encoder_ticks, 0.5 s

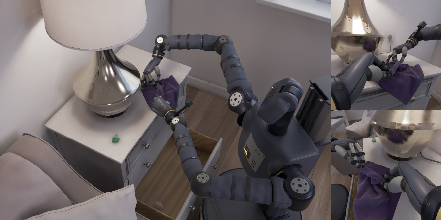R joints 40 105 -53 75 -25 76 142, 370 -557 766, -15 58 -80, 97 23 -1, 0, tips 18 43 123, 26 53 126, 5 44 123, -13 112 121, -27 73 110. L joints 85 -21 -94 74 23 -19 107, 375 -433 785, -24 -76 -60, -67 58 -46, 0, tips 14 -42 126, 25 -48 125, 6 -52 128, -10 -43 56, -22 -42 51. Torso joints 393. Camera 692 661 2007, -19 -63 -75, -96 28 1
2501,3242,1447,2900,1759,2915,3666,0,18,43,123,26,53,126,5,44,123,-13,112,121,-27,73,110,3015,1811,975,2887,2305,1834,3271,0,14,-42,126,25,-48,125,6,-52,128,-10,-43,56,-22,-42,51,393

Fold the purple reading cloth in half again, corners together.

2498,3236,1440,2894,1760,2917,3665,0,20,72,108,18,33,118,5,34,116,-13,113,120,-28,74,110,3016,1809,974,2884,2307,1836,3271,0,20,-80,106,18,-31,116,4,-30,114,-11,-42,56,-21,-41,51,393
